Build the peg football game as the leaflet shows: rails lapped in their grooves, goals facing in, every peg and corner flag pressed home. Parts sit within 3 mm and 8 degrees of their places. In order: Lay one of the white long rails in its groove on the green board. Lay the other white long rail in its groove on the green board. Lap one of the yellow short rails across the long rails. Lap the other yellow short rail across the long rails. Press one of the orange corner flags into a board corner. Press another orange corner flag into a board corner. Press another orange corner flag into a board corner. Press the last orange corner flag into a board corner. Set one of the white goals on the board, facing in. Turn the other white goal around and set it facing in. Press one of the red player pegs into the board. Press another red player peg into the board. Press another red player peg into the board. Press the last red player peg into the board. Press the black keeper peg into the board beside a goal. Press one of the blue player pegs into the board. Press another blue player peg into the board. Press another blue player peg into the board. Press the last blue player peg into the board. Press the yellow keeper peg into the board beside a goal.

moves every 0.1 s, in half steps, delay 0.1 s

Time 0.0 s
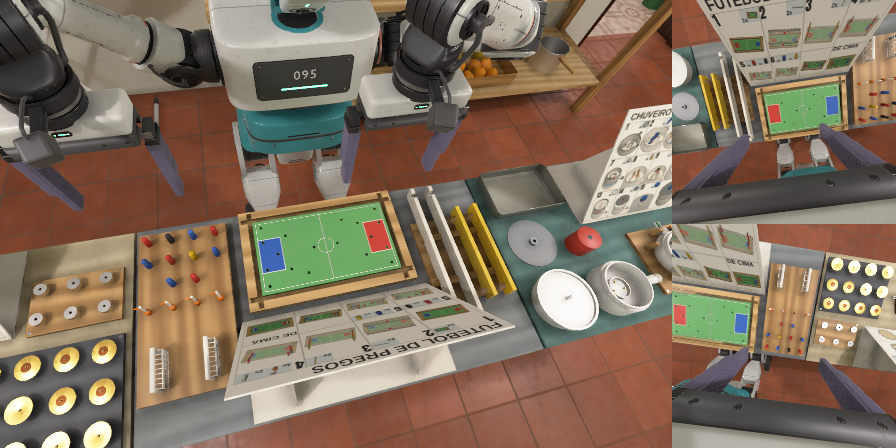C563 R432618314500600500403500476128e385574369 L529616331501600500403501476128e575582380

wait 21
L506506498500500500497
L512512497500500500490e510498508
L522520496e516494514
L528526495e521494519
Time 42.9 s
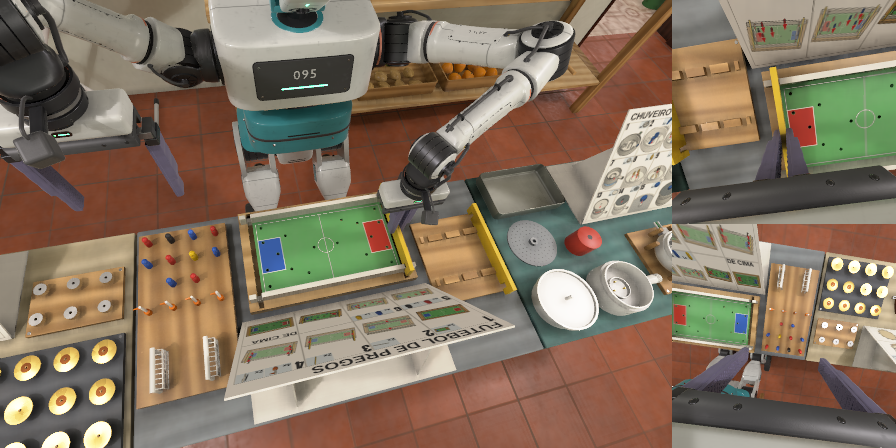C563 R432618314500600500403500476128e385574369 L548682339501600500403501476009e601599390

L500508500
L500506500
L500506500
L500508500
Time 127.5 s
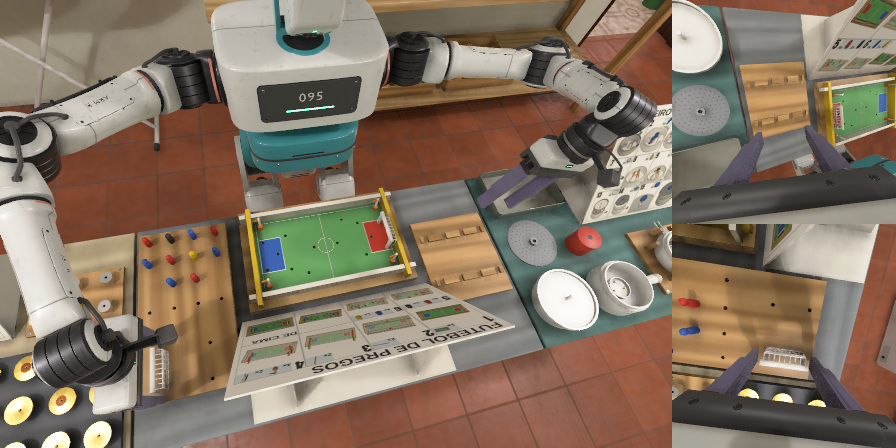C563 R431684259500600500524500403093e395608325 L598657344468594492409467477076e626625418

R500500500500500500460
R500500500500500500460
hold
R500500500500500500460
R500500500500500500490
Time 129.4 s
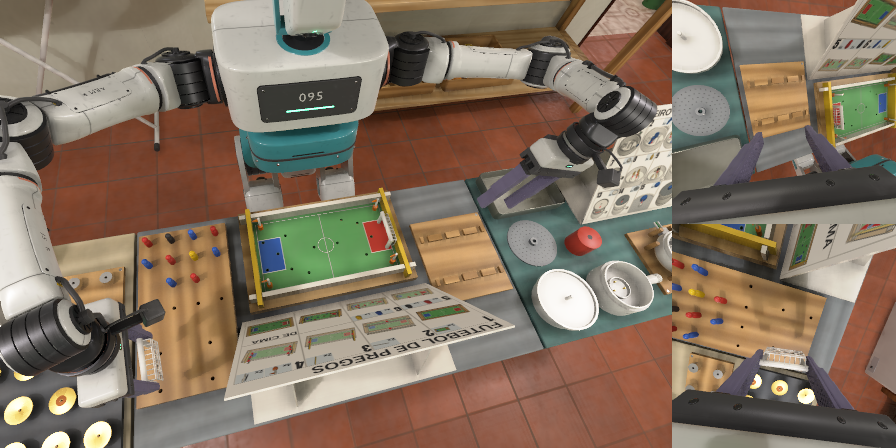C563 R432669262500600500540500408076e395603327 L598657344468594492409467477076e626625418

R508494523500462500500e488492511
R508494525500462500500
R508494525500462500500
R508496523502464499500
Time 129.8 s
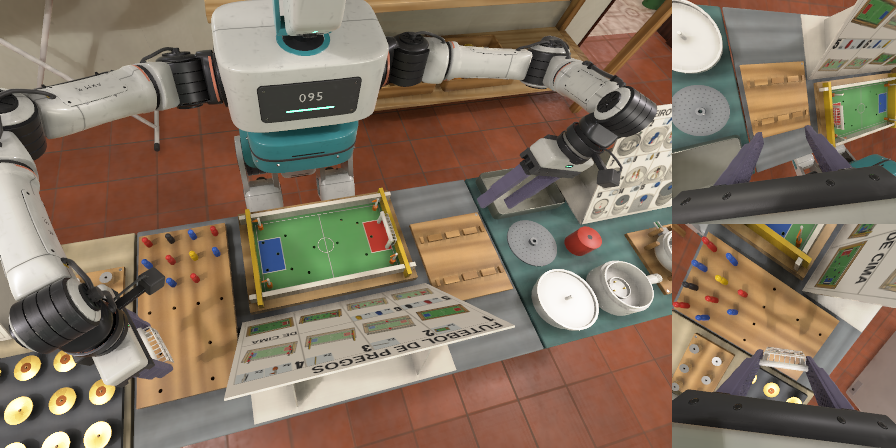C563 R434667267500600499565500424076e392601329 L598657344468594492409467477076e626625418

R508496523502464499500
R508496523500462500500
R508494523500462500500
R508494525500462500500
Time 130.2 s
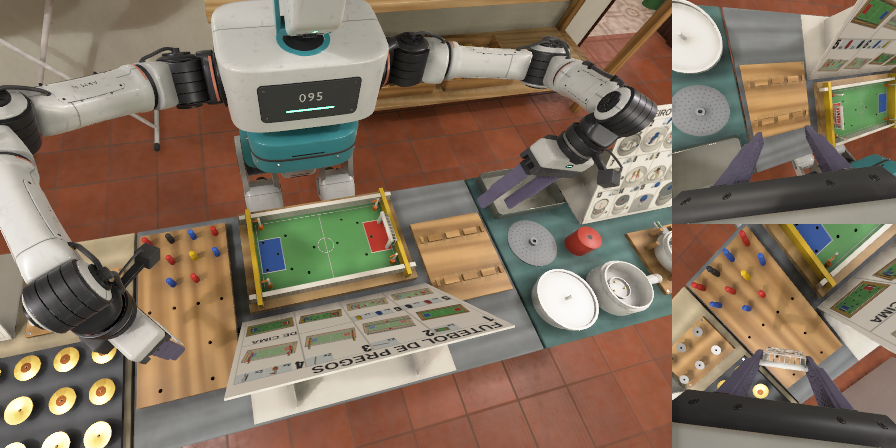C563 R436666272500600500584500445076e389602331 L598657344468594491409467477076e626625418

R510494524500464500500
R508494523502464499500
R508496523502462499500
R508496525500462500500
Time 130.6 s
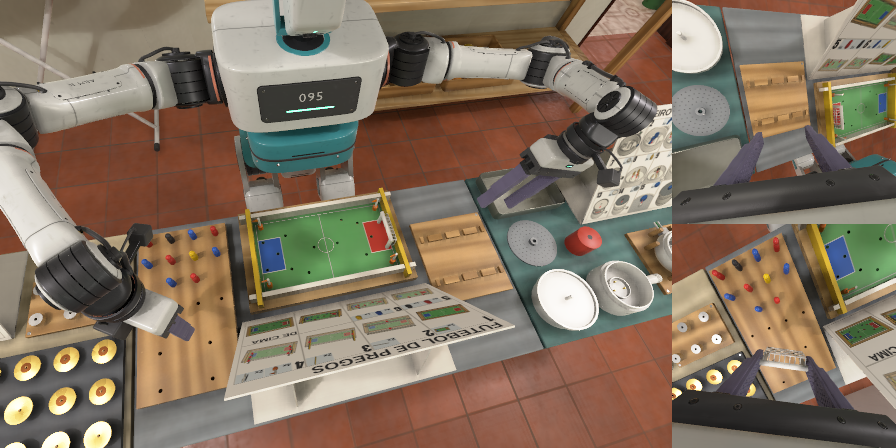C563 R438665278500600500596500471076e387602332 L598657344468594492409467477076e626625418

R510494524500464500500e492494508
R510494524500464500500
R512498524500462500500
R515498525502462499500
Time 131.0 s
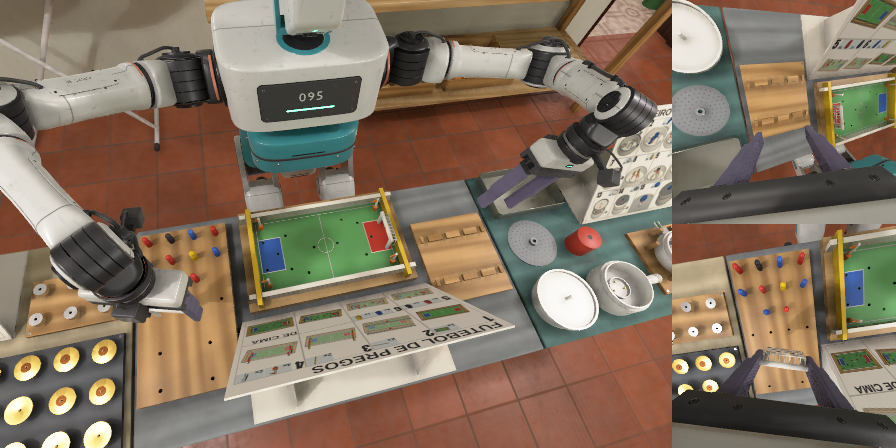C563 R440664284500600500600500503076e385602334 L598657344468594492409467477076e626625418

R519498526502462499500
R522500527500462500500
R524500527500464500500
R524500527500464500500
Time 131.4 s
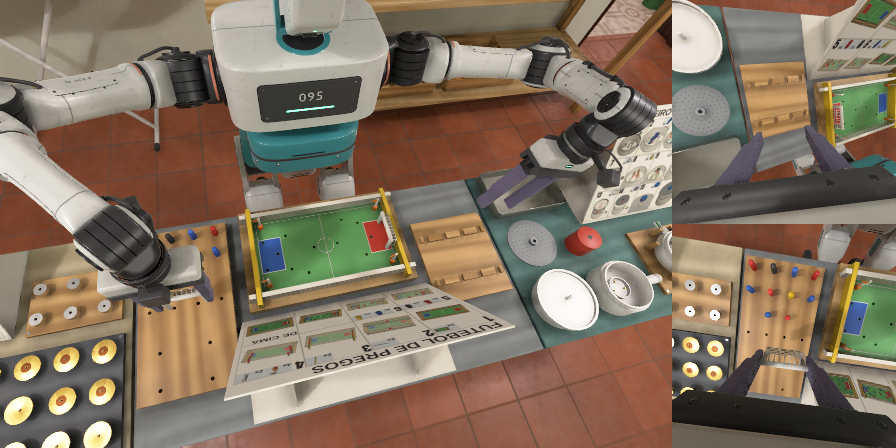C563 R444664289500600500596500528076e385602334 L598657344468594492409467477076e626625418

R526500528502462499500
R524502529502462499500e504494499
R524502529500464500500
R525500526499464498500
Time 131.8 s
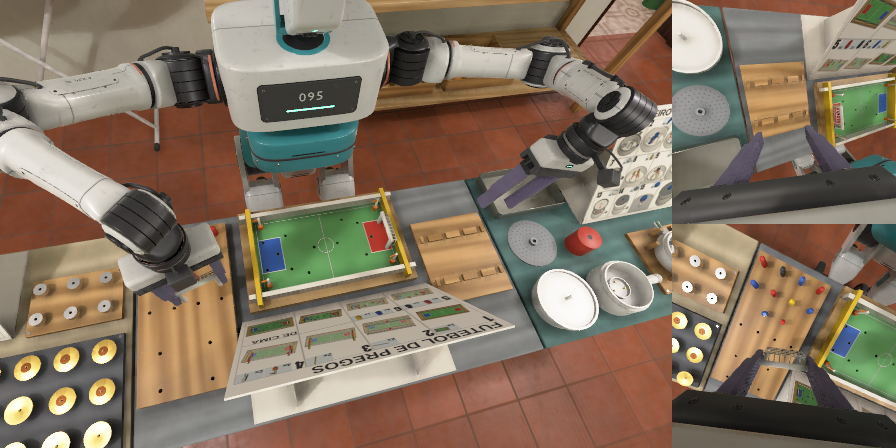C563 R450664295500600500584500554076e386601334 L598657344468594492409467477076e626624418

R525500526501462498500
R525500526502462499500
R524502527500462500500
R524502529500462500500
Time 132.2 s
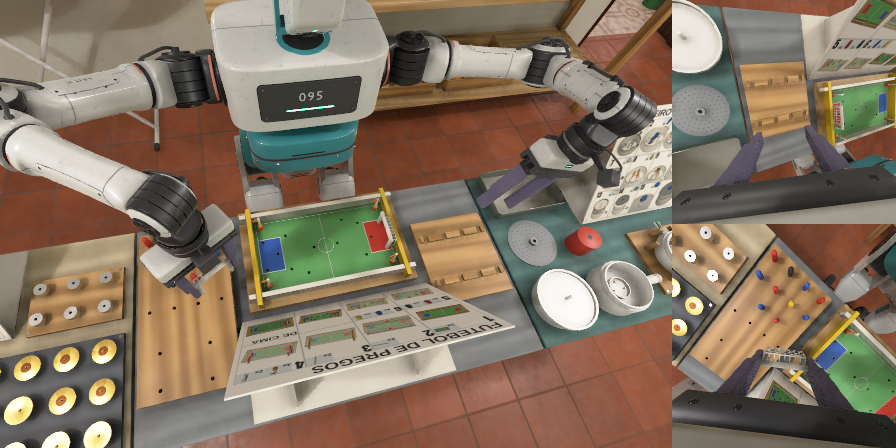C563 R455664300500600500565500576076e387601333 L598657344468594492409467477076e626624418

R524500529500464500500
R524500527500464500500
R524500527500462500500e512492497
R524500527502462499500
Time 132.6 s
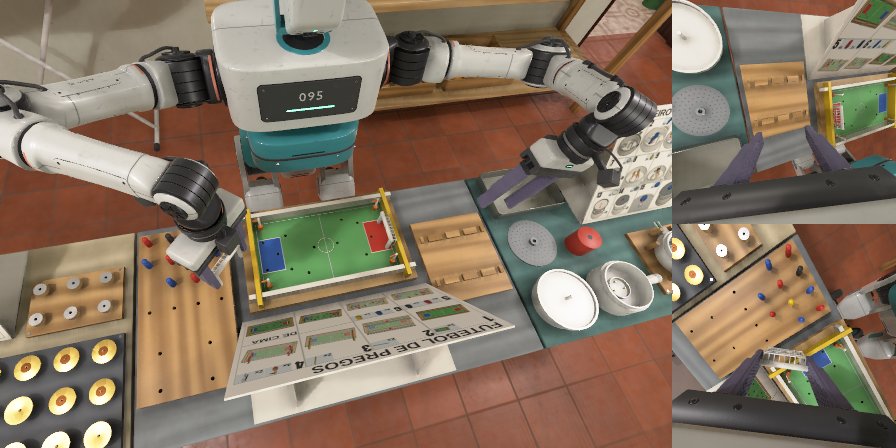C563 R461664307500600500538500593076e390600331 L598657344468594492409467477076e626625418

R526500528502464499500
R526500528500464500500
R525500526500462500500
R524502527499462498500
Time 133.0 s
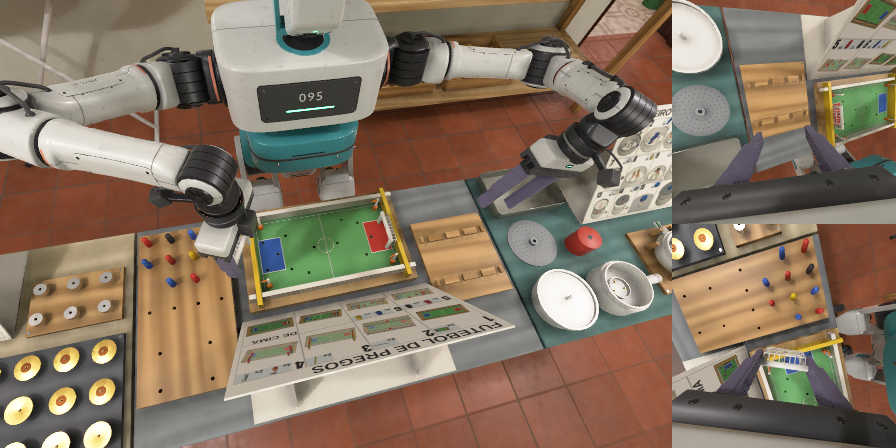C563 R466664313500600500514500599076e393599330 L598657344468594491409467477076e626625418

R524502527501462498500
R524504527502464499500
R521514524500468500500e520496491
R518524520500474500500
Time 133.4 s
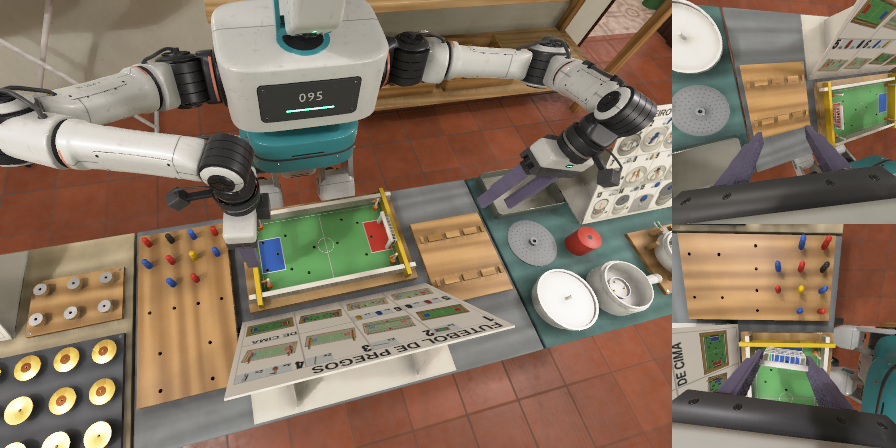C563 R471665318500600500486500599076e396600328 L598657344468594492409467477076e626625418

R511528512500484500500
R503528503
R500532500
R500536500
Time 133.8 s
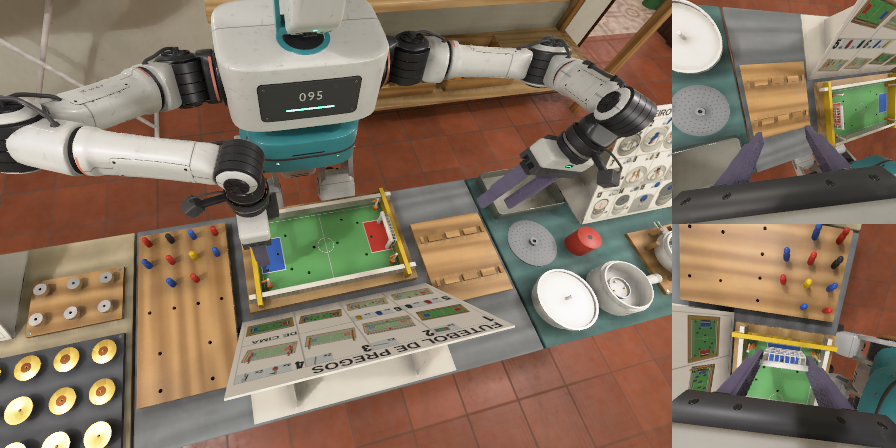C563 R473671320500600500476500597076e398601326 L598657344468594492409467477076e626624418

R500534500
R500528500
R500522500
R500514500
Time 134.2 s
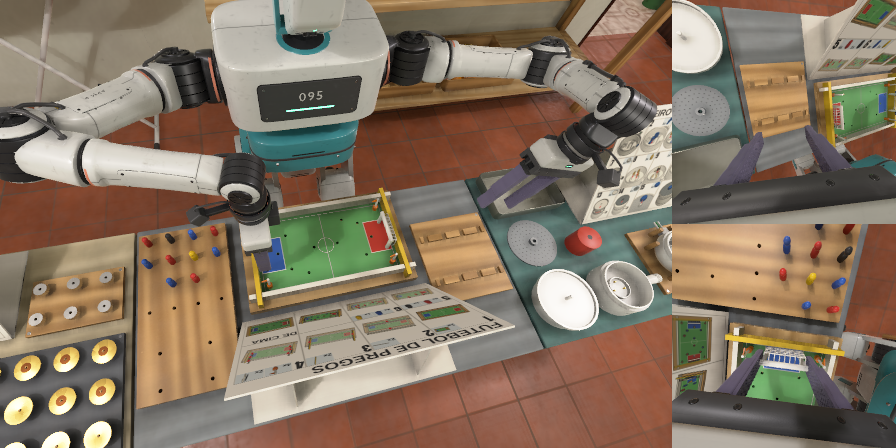C563 R473679320500600500476500597076e399604324 L598657344468594492409467477076e626624418

R500506500
R500502500
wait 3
R502500499
R502502499
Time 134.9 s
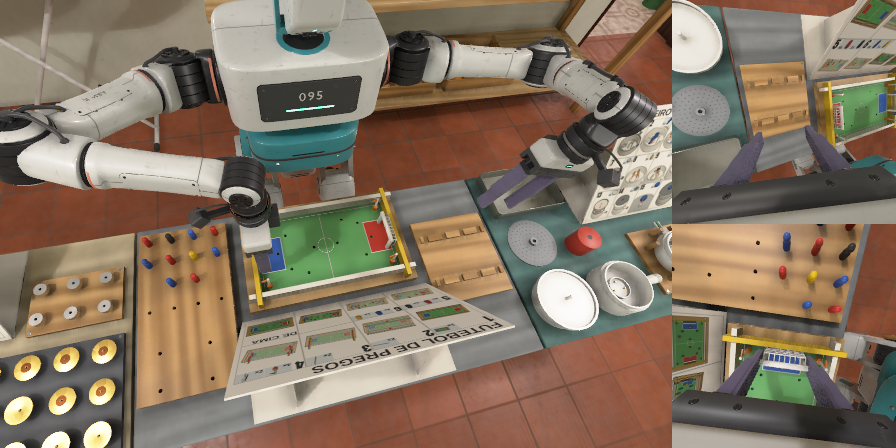C563 R473680320500600500476500597076e399605324 L598657344468594491409467477076e626624418

R502504499
R500506500
R500506500
R501506502
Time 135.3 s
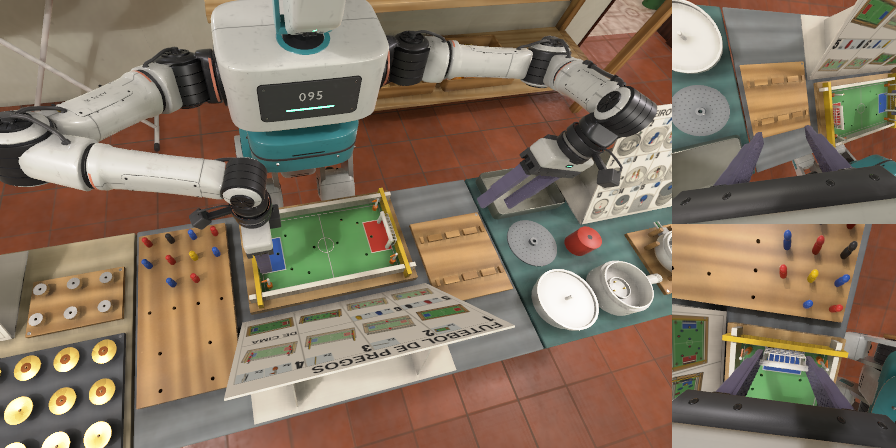C563 R473680320500600500476500597076e399605324 L598657344468594492409467477076e626624418

R501506502
R500506500
R500506500
hold
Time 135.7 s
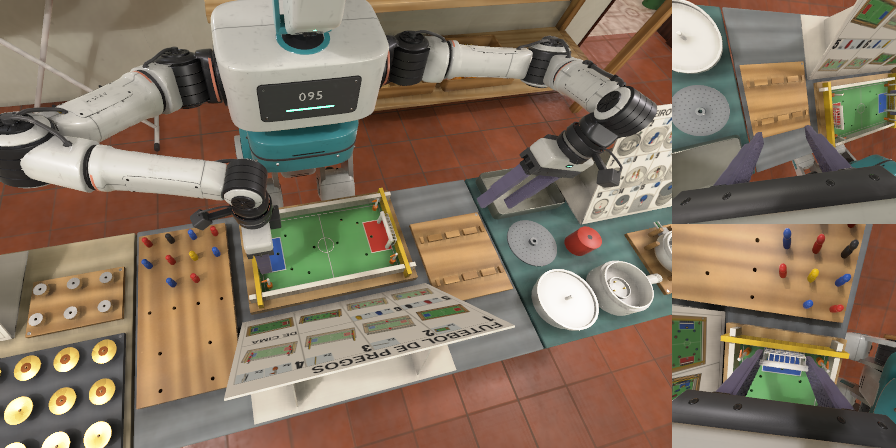C563 R473682320500600500476500597076e399606323 L598657344468594492409467477076e626624418

hold
hold
R500502500
R500508500
R500512500
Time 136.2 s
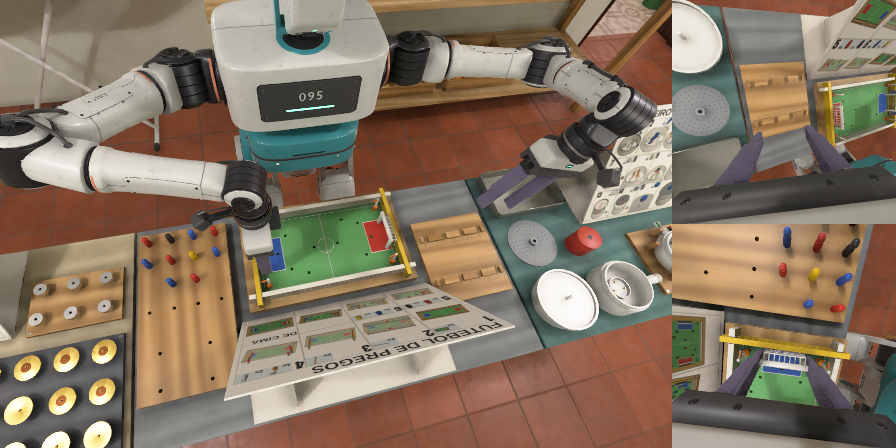C563 R473682320500600500476500597076e399606323 L598657344468594492409467477076e626624418

R502514499
R502514499
hold
hold
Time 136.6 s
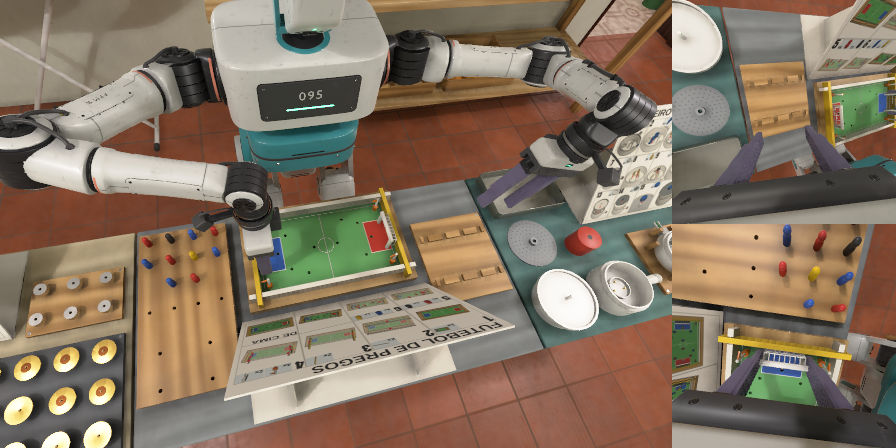C563 R473683320499600500476500597076e399606323 L598657344468594491409467477076e626624418

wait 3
R500512500
hold
hold
R500502500500500500514
R502502499500500500510
hold
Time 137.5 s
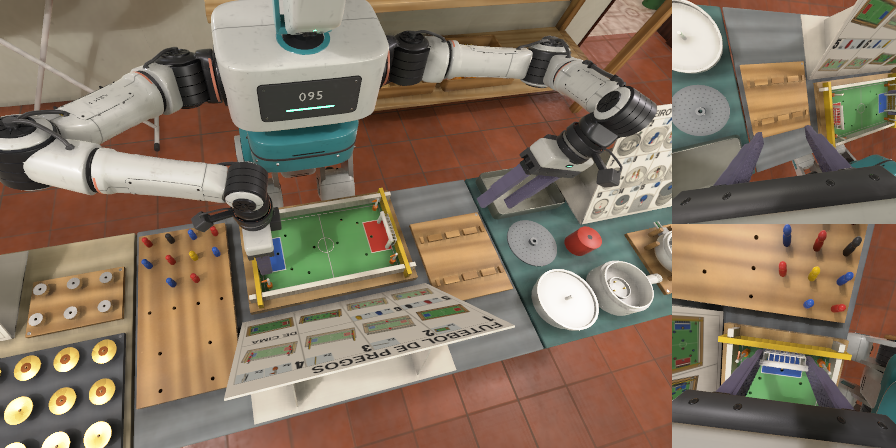C563 R473683320499600500476500597076e399606323 L598657344468594492409467477076e626624418

hold
hold
R500500500
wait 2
R500490500
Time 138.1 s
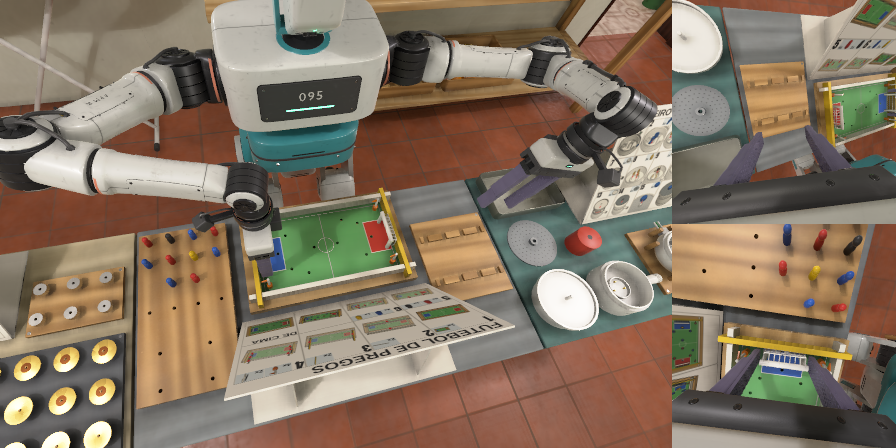C563 R473683320500600500476500597086e399606323 L598657344468594491409467477076e626624418

R500480500
R500466500
R496454499500500500490
R479452491
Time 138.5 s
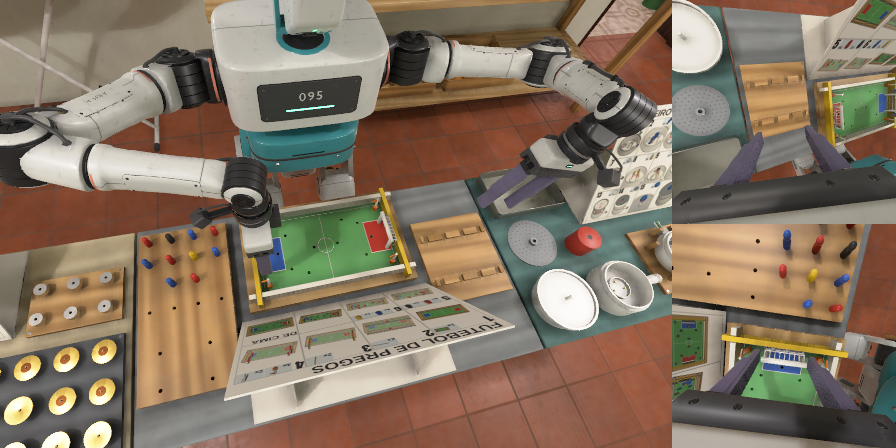C563 R473678320500600500476500597086e398604324 L598657344468594492409467477076e626624418

R458458480500500500474
R437476471
R423492464500500500471
R416500464e436522539
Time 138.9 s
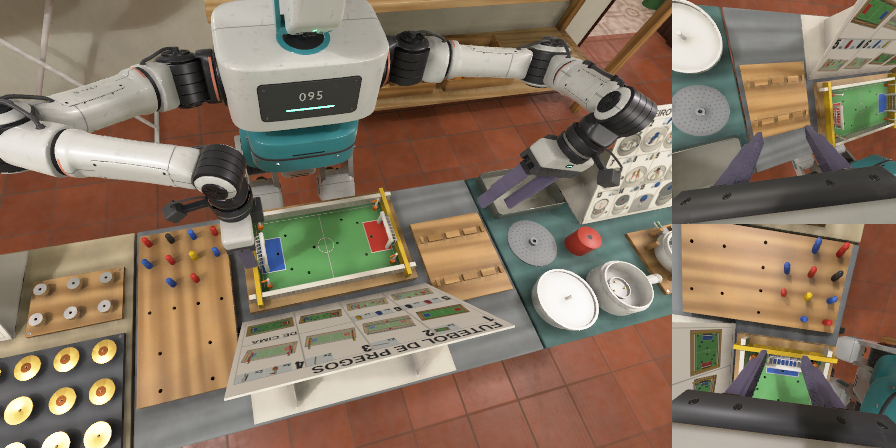C563 R465670317500600500476500597060e391604329 L598657344468594491409467477076e626624418

R416500464501500502484
R416502462
R418510463500500500500
R442536476
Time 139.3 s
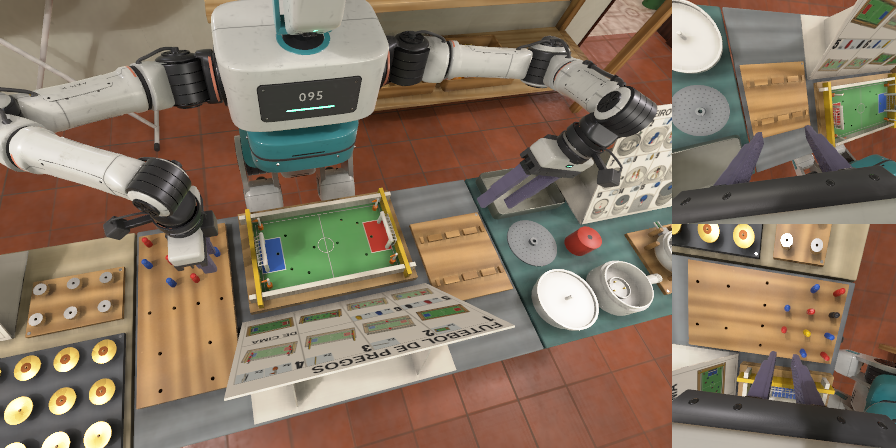C563 R446670309500600500476500597028e377610337 L598657344468594491409467477076e626624418

R470560489
R491564496e494514502
R499552498499500502503
R500536500
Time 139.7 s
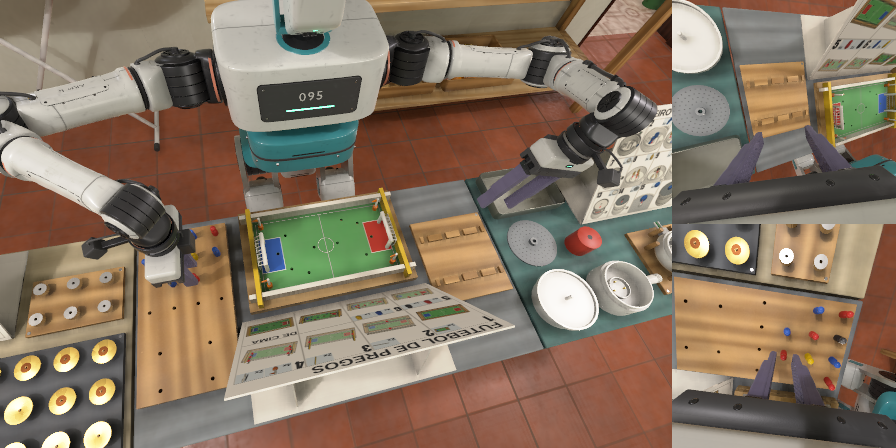C563 R438681305501600500476500597028e372616341 L598657344468594492409467477076e626624419

R501524502500500500500
hold
R500502500500500500503
R499500498500500500494
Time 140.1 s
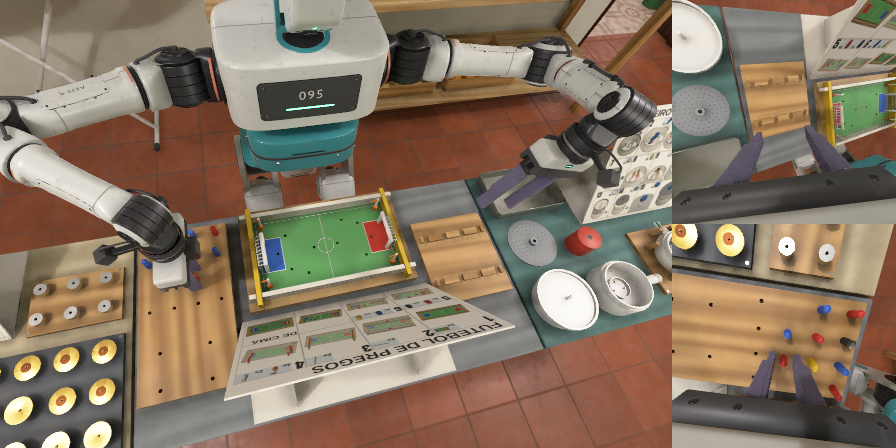C563 R438687305500600500476500597031e372617341 L598657344468594492409467477076e626624419

hold
hold
hold
hold
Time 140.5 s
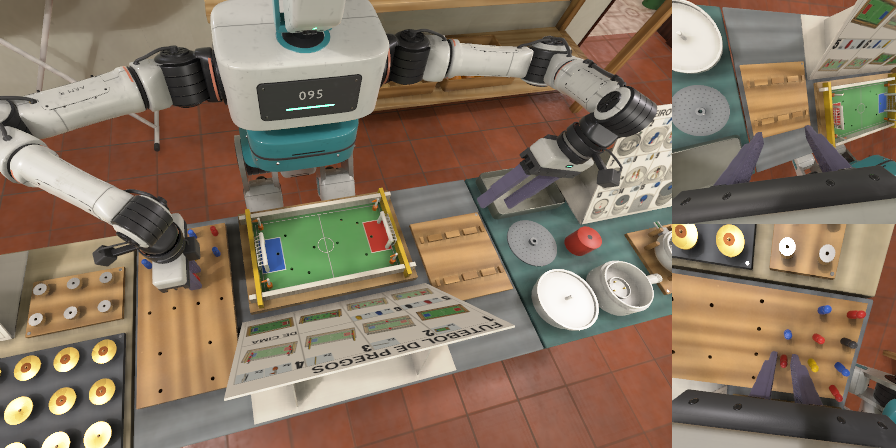C563 R438687305500600500476500597025e372617341 L598657344468594492409467477076e626624419

hold
R500500500500500500475
hold
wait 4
R500490500
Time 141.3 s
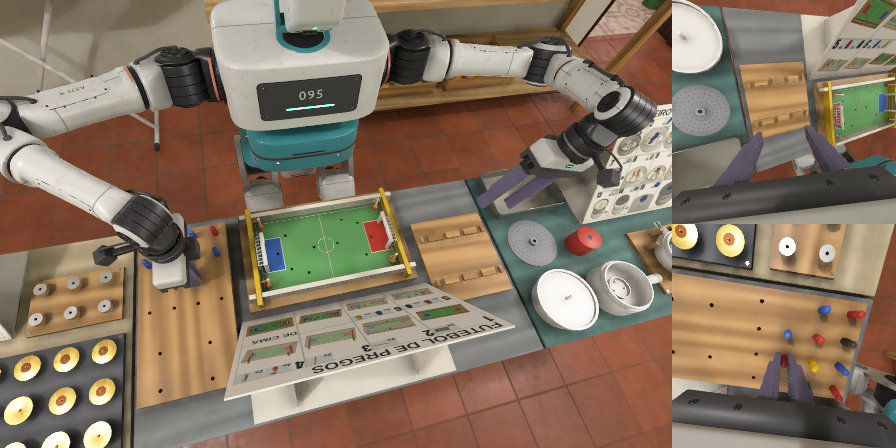C563 R438687305500600500476500597012e372617341 L598657344468594492409467477076e626624419

R500476500
R502462499
R502448501
R506430500
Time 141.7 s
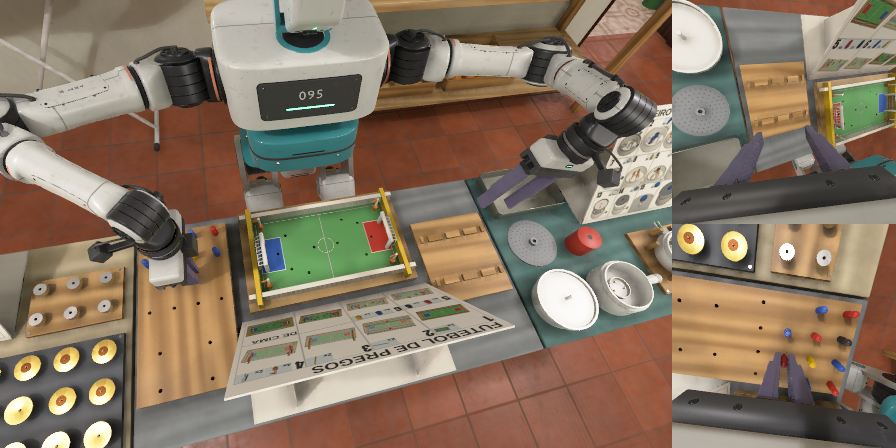C563 R438680305500600500476500597012e372615341 L598657344468594492409467477076e626624419

R517424502
R550446510e535462476
R581476518
R596492521
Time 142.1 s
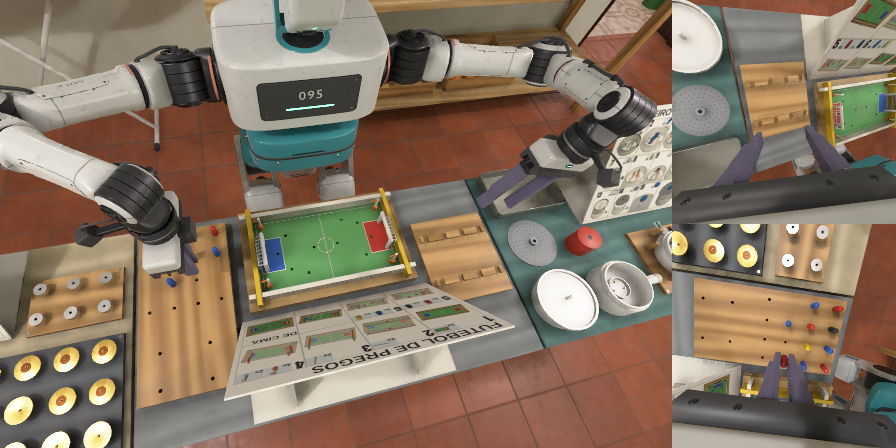C563 R443668306500600500476500597012e376610338 L598657344468594491409467477076e626624419

R601498521
R601502521e576470460
R599502522
R601500521
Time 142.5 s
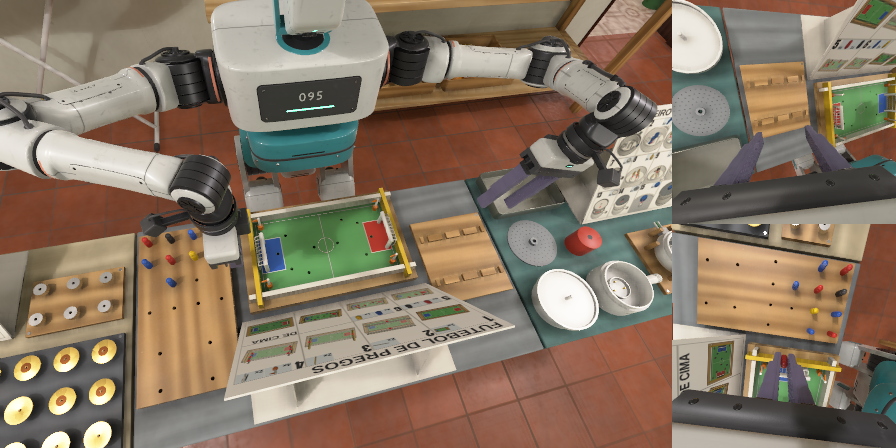C563 R465667310499600501476499597012e393603328 L598657344468594491409467477076e626624418

R601500521
R601500521
R601500521e593484484
R601500521
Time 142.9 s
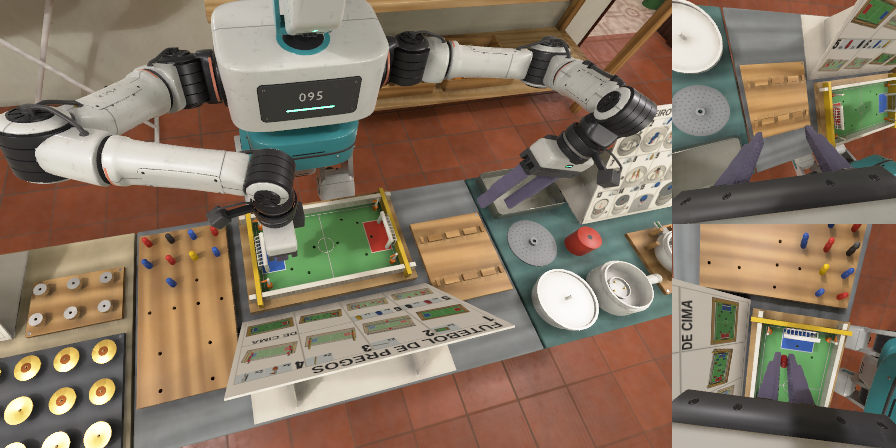C563 R487667315499600501476499597012e413599321 L598657344468594492409467477076e626624418

R601500521
R599500522
R599500522
R599500522
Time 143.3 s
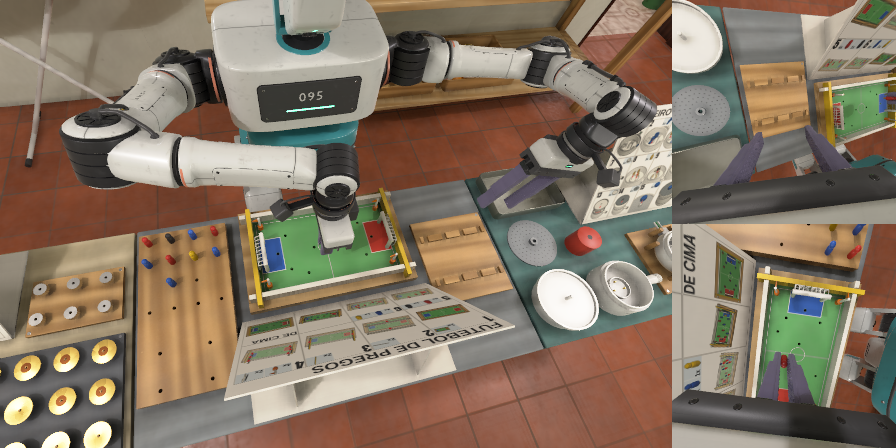C563 R509667320499600501476499597012e435597319 L598657344468594492409467477076e626624418

R596504521
R574528514e570510515
R548554508
R521562503
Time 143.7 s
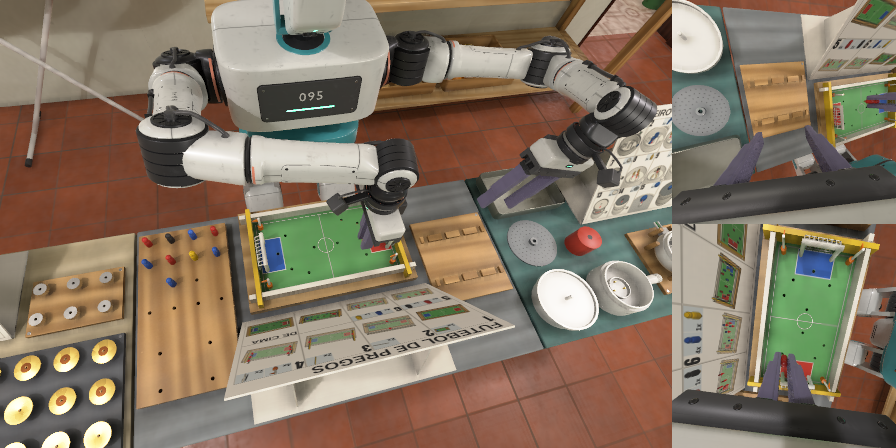C563 R529669324499600501476499597012e454599322 L598657344468594492409467477076e626624418

R506556500
R500540500
R498526499
R498512499
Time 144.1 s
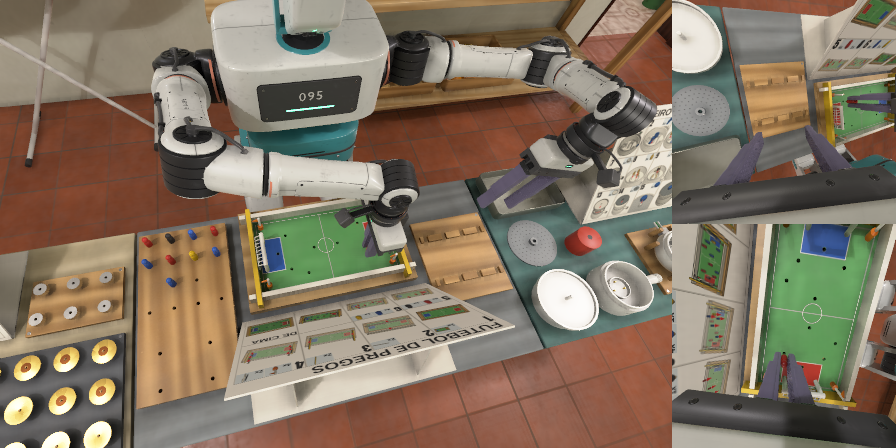C563 R532681324500600500476500597012e458604321 L598657344468594492409467477076e626624418

hold
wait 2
R500500500
R500502500
R500504500
